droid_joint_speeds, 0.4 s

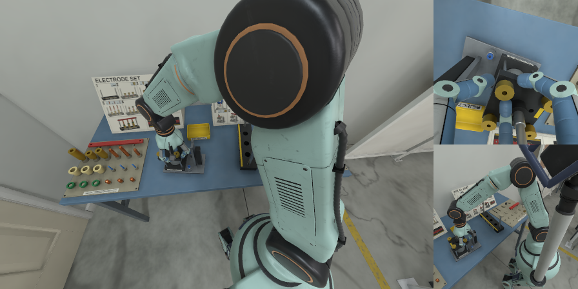R joints -27 16 108 -4 50 -25, 396 205 1010, 0 0 -100, 58 81 0, 35, tips 0 -25 146, 22 13 146, -22 13 146. Torso joints 280. Base. Head -24 54. Camera 39 180 1520, 53 -24 -81, -41 -91 0

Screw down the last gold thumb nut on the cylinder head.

[0.00, 0.00, 0.00, 0.00, 0.00, -0.01, 0.81, 0.000, 0.010, 0.000, -0.011, -0.005, 0.000, 0.009, -0.006, 0.000, 0.000, 0.000, 0.000, 0.000, 0.00, 0.00]
